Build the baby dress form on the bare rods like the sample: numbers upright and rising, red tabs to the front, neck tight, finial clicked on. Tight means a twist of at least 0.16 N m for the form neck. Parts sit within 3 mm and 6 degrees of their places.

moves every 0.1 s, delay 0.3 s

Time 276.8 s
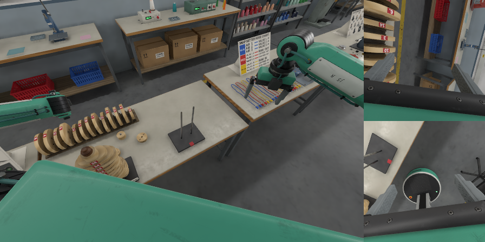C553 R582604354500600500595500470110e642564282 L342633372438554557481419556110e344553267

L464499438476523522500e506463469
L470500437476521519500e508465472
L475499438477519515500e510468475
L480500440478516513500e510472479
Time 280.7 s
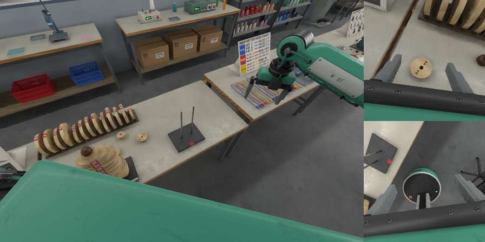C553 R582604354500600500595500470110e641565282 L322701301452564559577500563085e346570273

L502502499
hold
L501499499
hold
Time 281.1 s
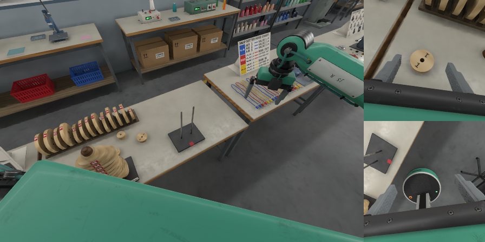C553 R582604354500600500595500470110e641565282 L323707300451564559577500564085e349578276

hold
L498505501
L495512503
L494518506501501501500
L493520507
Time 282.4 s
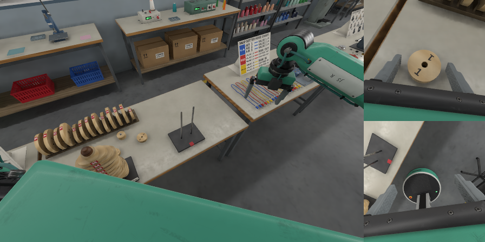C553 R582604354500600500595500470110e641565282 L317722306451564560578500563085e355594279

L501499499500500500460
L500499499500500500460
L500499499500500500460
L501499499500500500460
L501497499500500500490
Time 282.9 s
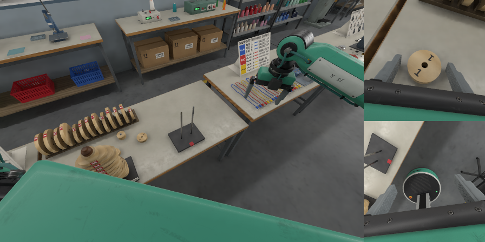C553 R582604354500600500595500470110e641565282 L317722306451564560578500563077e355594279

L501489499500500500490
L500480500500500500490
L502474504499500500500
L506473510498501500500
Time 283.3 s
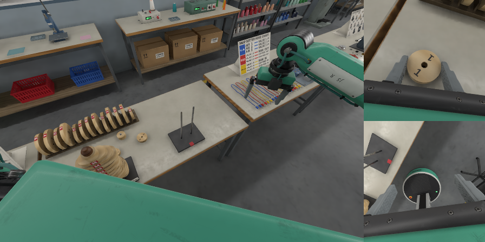C553 R582604354500600500595500470110e641565282 L318722306451564560578500563061e355594279

L511474521496501500500
L515475532494502500500
L519479542492503500500
L521482545491503500500
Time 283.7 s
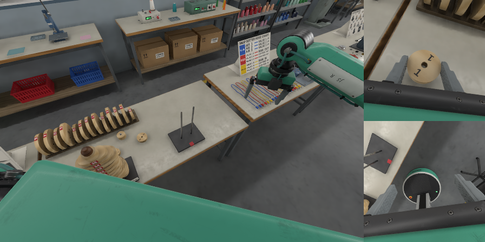C553 R582604354500600500595500470110e641565282 L319712308452565559578501563061e351583278

L523483547490503499500
L524483546490503499500e501490508
L527482546491503500500e503493512
L528482544491503500500e504496513
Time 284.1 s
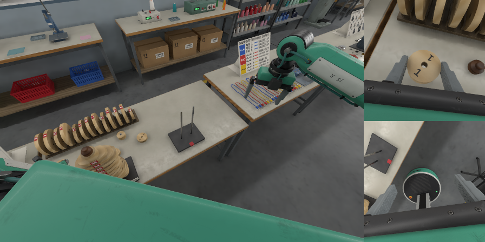C553 R582604354500600500595500470110e641565282 L326704325453571552580508560061e348573277

L530482542491504499500e505498514
L532481540491504499500
L536480539492504500500
L540479536492504499500
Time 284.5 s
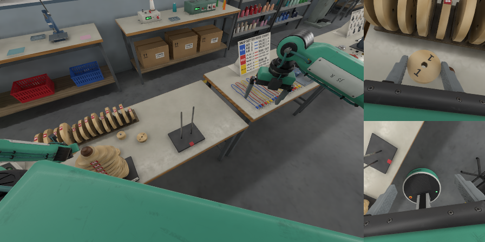C553 R582604354500600500595500470110e641565282 L337696345456578544582516554061e349569281

L542479530493503499500
L545478527494504499500
L549478520495504498500
L551477513496504498500e509496518
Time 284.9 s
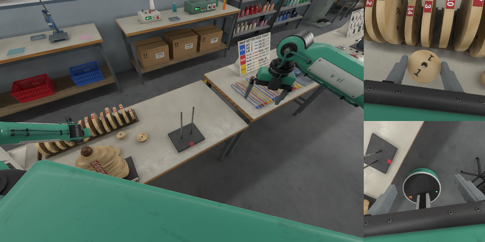C553 R582604354500600500595500470110e641565282 L351689361460584536586521547061e351569287

L553478505498504497500
L554478499500504497500
L554480490501503497500
L553482484502503497500
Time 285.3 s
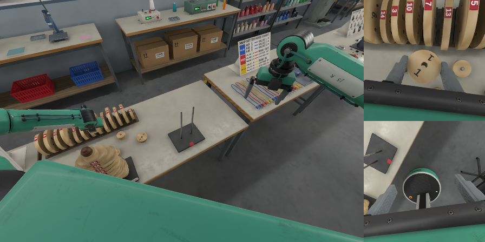C553 R582604354500600500595500470110e641565282 L371679370464588532589522540061e355568294

L553483479503503497500
L552484477504502497500
L553484478504502497500e508501513
L553484481504503497500
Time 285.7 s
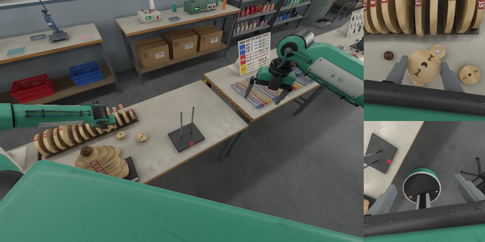C553 R582604354500600500595500470110e641564282 L394671368469589534592518536061e356567296

L554484485505503498500
L555485487505502498500
L555485490505502498500
L556485492505502499500
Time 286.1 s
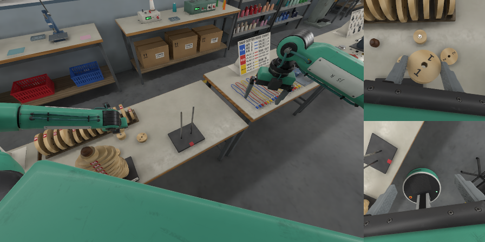C553 R582604354500600500595500470110e641565282 L416664359474588541594512533061e358568300

L557485495506502499500e536510537
L557485498506502499500
L556485501506502500500
L557485502506502500500
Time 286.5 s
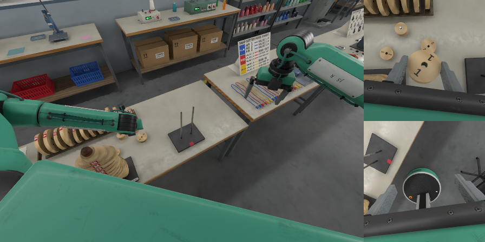C553 R582604354500600500595500470110e641565282 L439658355478585548595507531061e368573311

L556485504506502500500
L556485505506502500500
L555485507507502500500
L555485509507502500500e555504522
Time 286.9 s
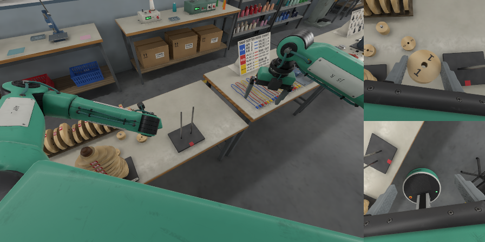C553 R582604354500600500595500470110e641565282 L463652355480581556596504529061e385577326

L556486510507502500500e556501520
L556486511506502500500
L554486512506502501500
L552486514507502501500
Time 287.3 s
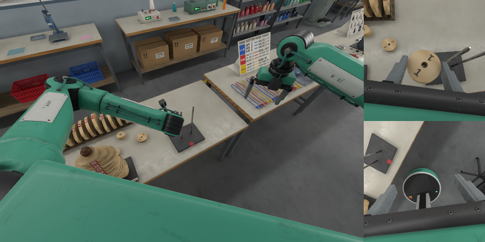C553 R582604354500600500595500470110e641565282 L486646358481575563596502527061e407581337

L547488512506502500500
L540489511505501500500
L529491508504501500500
L519494506503501500500
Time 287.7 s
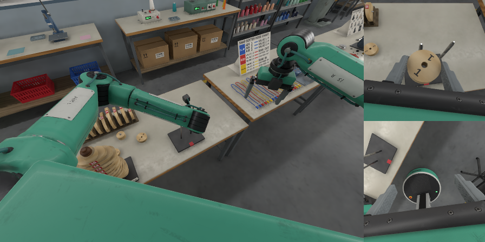C553 R582604353500600500595500470110e641564282 L509641363482569570597501525061e430580342

L509497503
hold
hold
hold
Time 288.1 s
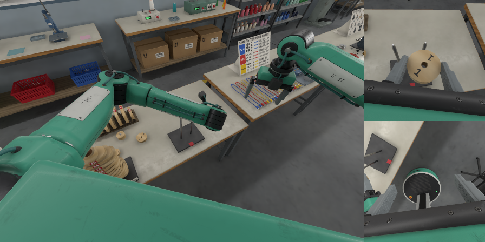C553 R582604353500600500595500470110e640564282 L523637367482565574597500523061e443580343

hold
hold
L498499499
L497500499
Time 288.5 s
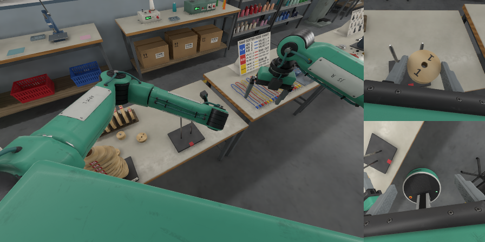C553 R582604353500600500595500470110e641564282 L524637368482564575597500523061e444580343

hold
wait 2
L496498507
L492498517
L489499528
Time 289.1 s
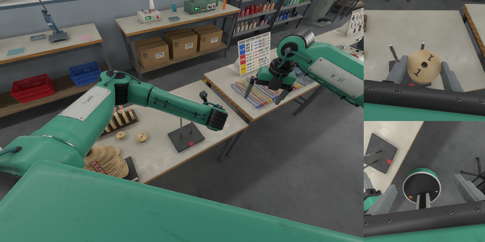C553 R582604353500600500595500470110e641564282 L524638368482564575597500523061e444580343

L487500534
L489503530
L491507522
L495513511
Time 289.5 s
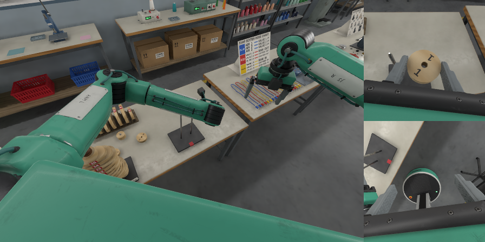C553 R582604353500600500595501470110e640564282 L521637375482564574597500523061e440579343

L498517503e503507498
L499519499e506508498
L499521499
L499528499
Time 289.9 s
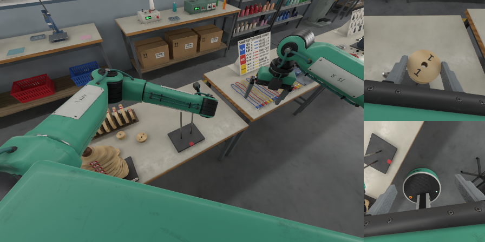C553 R582604353500600500595500470110e641564282 L518641385482564574597500523061e438579343

L499535499
L498544498
L498551498
L498553499
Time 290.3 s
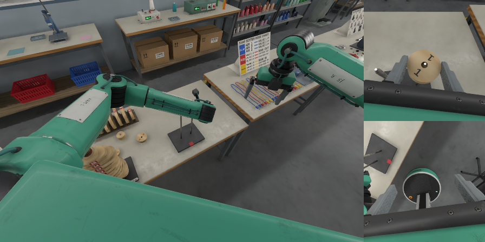C553 R582604353500600500595500470110e641564282 L518651385482564575597500523061e439584342

L498554499e516529487
L498554498500500501500e519528486
L498555499e521529483
L498554499500500500500e521530481
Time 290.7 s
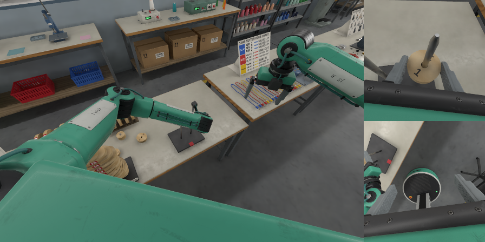C553 R582604353500600500595500470110e641564282 L518672385482564574597500523061e443595338

L498553498e522530478
L498548498e523528478
L498540499
L498530499
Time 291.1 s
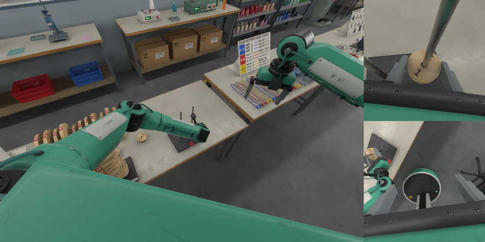C553 R582604353500600500595500470110e640564282 L518696385482564574597500523061e451607331

L498520499
L498509499
L498502499
hold
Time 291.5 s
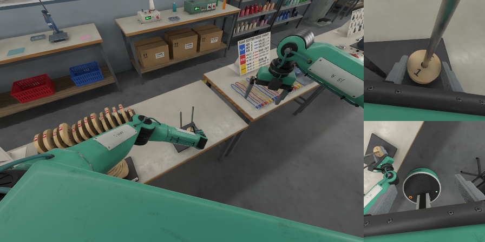C553 R582604353500600500595500470110e640564282 L518713385482564575597500523061e459617323

hold
L498499499500500500514
L498499499500500500512
L498498499
hold
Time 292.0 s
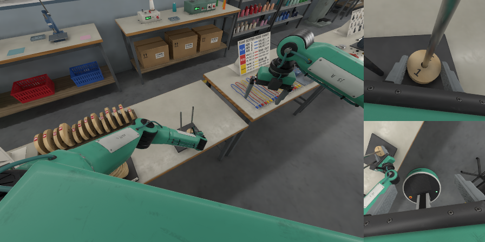C553 R582604353500600500595500470110e640564282 L518716385482564575597500523061e461619321

L500497495
L502496486
L504494478
L504492474
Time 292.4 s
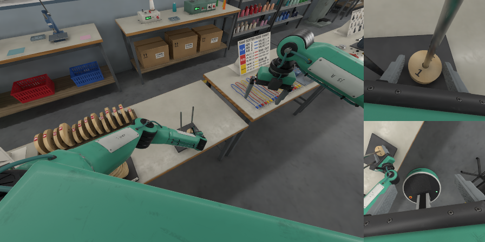C553 R582604353500600500595500470110e641564282 L518716385482564574597500523073e461619321

L501488473
L494482475499500499500
L485475479498501498500e471485516
L476468482497501496500e460478520
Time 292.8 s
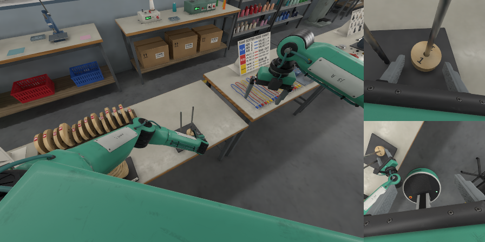C553 R582604353500600500595501470110e641564282 L519714377482564574597500523073e458619322

L468463484497501496500
L464461484497501496500
L463462482497501496500
L462464479496500496500
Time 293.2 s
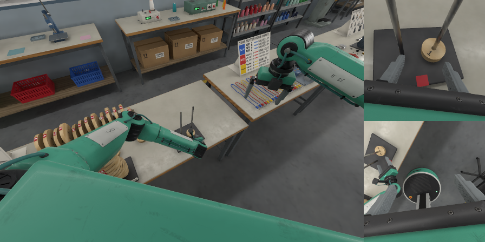C553 R582604354499600500595501470110e640564282 L514704368485567573598498522073e446613328

L461467477497499496500
L460470474497499497500
L459473471498499498500e457481496
L460477469498498498500
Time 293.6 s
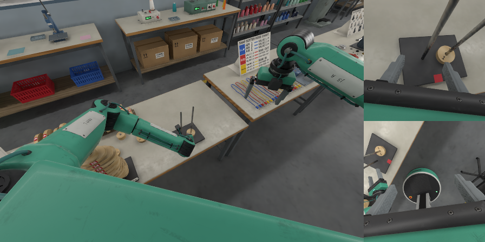C553 R582604353500600500595500470110e641564282 L499689360491571570598493521073e424603332

L460481466498497498500
L459485463498497498500
L459487461499497499500
L460490460499496499500e468494483
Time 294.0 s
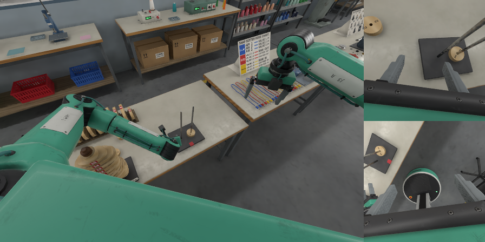C553 R582604354500600500595500470110e641564282 L483677349493574567597489522073e405596330

L461494458499495500500
L462497457499495500500
L463500457500495500500
L463502456500495500500
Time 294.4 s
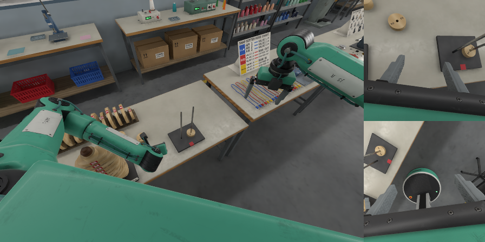C553 R582604354500600500595500470110e641565282 L466672333492575565595487527073e390593323

L464504455500495501500e475510469
L466506455500494501500e473514462
L466508454500494501500e474513460
L467509454501494501500e476512459
